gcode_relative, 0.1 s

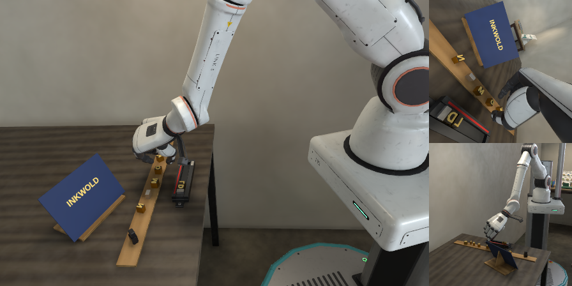R 549 -366 71, -14 -46 -88, 95 -32 2, 21, tips 21 37 176, 21 97 179, 9 62 106, -14 57 94, -30 55 84. Camera 541 451 663, -18 -81 -56, -97 25 -5

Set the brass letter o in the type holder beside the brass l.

G91 G1 X1.7 Y-1.5 Z-5.2 A0.4 B-0.3 C-0.2 S22.4
